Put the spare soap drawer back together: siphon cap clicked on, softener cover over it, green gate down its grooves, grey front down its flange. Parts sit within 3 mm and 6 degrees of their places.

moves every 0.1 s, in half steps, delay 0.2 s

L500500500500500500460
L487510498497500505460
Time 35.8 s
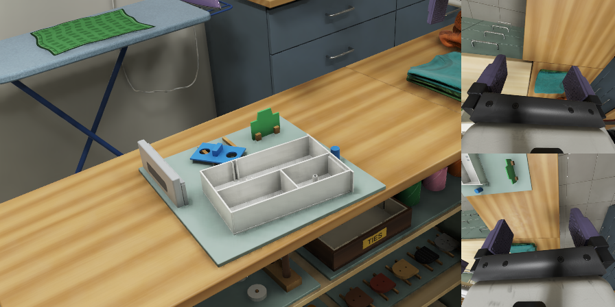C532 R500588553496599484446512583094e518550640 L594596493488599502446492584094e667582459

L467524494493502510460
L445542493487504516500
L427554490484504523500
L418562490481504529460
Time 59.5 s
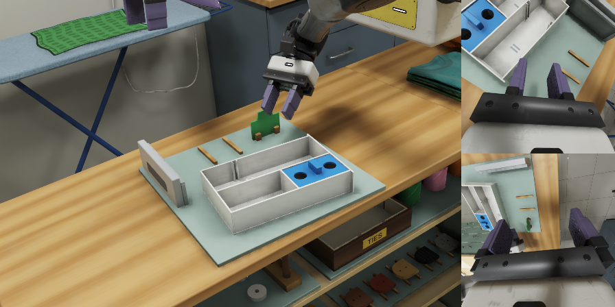C532 R449588519496599484446511583094e466550606 L508632500450560438421498561036e545557465

L481500551497536501500
L484500546497530501500
L488500537497524501500
L490500529497520501500
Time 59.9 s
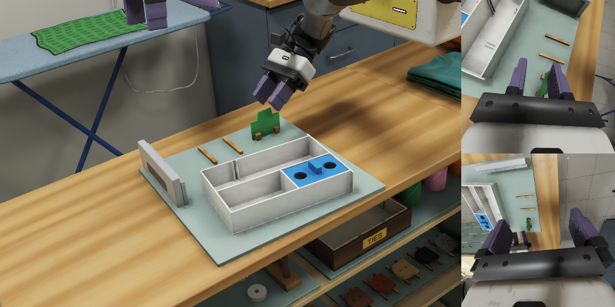C532 R449588519496599484446511583094e466550606 L504632511435558451439499579036e541555470

L493498519500514500500
L496498512500508500500
L497498505500504500500
L499500502
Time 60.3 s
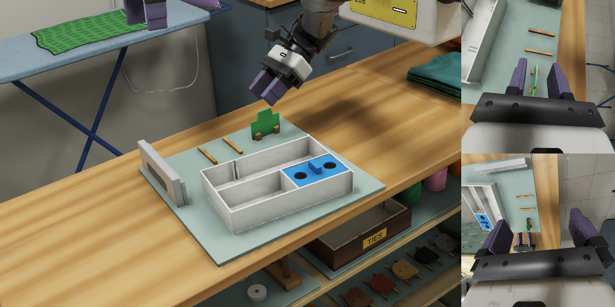C532 R449588519496599484446512583094e466550606 L502632517429558459450499587036e540554472

hold
hold
L501516498
L501532498
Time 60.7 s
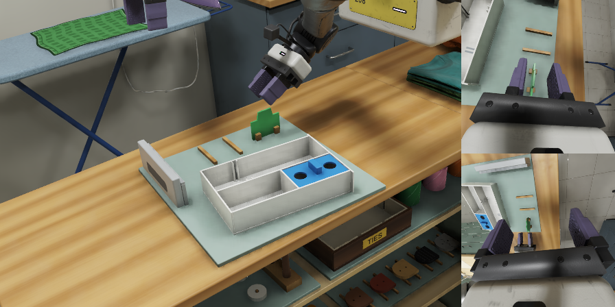C532 R449588519496599484446512583094e466550606 L502632517429558460451500587036e540554472

L500538500
L500532500500500500478
L500526500
L501520498
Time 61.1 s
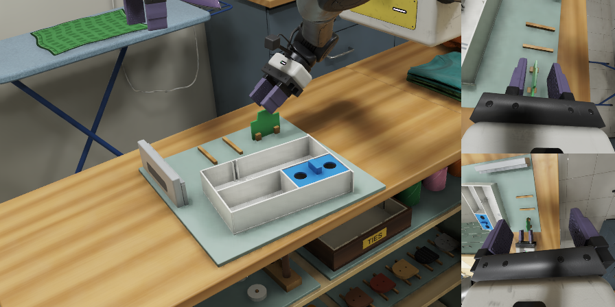C532 R449588519496599484446511583094e466550606 L502638517429558460451500587036e538560472

hold
L500504500
hold
L499500502500500500486
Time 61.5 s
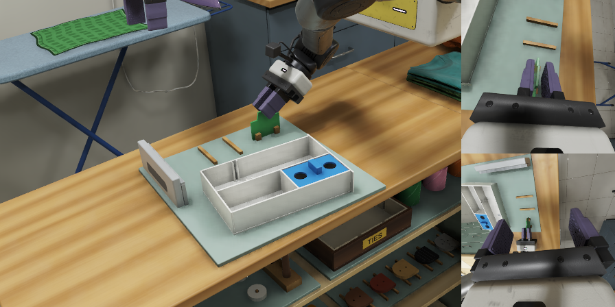C532 R449588519496599484446512583094e466550606 L502641517429558460451500587014e538562473

hold
hold
L500500500
hold
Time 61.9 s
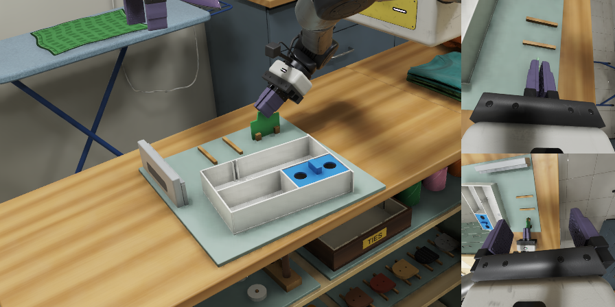C532 R449588519496599484446512583094e466550606 L502641517429558460451500587003e538562473

hold
L500472500e507472499
L499444497e518448496
L494428481500504500500
L490430466500508500500
L490450466500520500500
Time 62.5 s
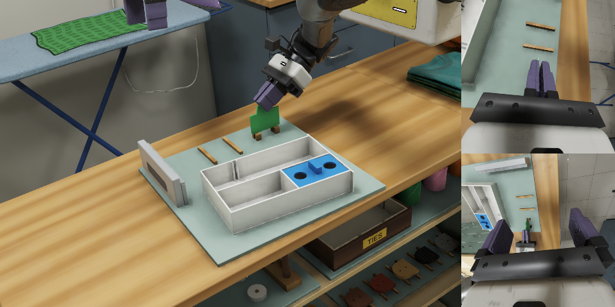C532 R449588519496599484446512583094e466550606 L502634517429558460451500587003e541553471

L491478478500532500500
L491494482499538502500
L491496478499538502500
L489498470500538500500e564504436
